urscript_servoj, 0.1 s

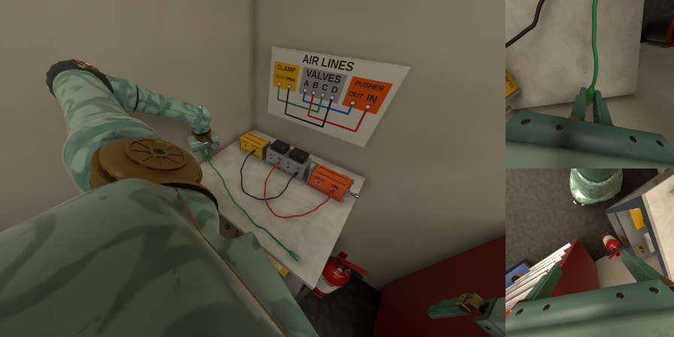R joints 104 36 -108 118 -115 91 -127, 389 -134 185, 0 0 -100, 0 100 0, 110. L joints 63 109 -94 99 104 -63 95, 210 654 95, 1 13 -99, -100 8 0, 13. Torso joints 404. Base. Head 59 45. Camera 88 70 584, 37 61 -70, 85 -52 0
servoj([1.8204, 0.6354, -1.8772, 2.0584, -2.0065, 1.5835, -2.2140]) # right
rq_move(0) # right
servoj([1.1016, 1.9107, -1.6415, 1.7270, 1.8111, -1.0922, 1.6539]) # left
rq_move(224) # left
set_torso([0.404])
set_base([0.000, 0.000, 0.0000])
set_head([1.0240, 0.7807])

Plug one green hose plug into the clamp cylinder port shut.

servoj([1.8191, 0.6355, -1.8776, 2.0570, -2.0066, 1.5827, -2.2148]) # right
servoj([1.1228, 1.8392, -1.6170, 1.6485, 1.8408, -1.1053, 1.3608]) # left
rq_move(255) # left
set_base([0.000, 0.000, 0.0002])
set_head([1.0226, 0.7804])
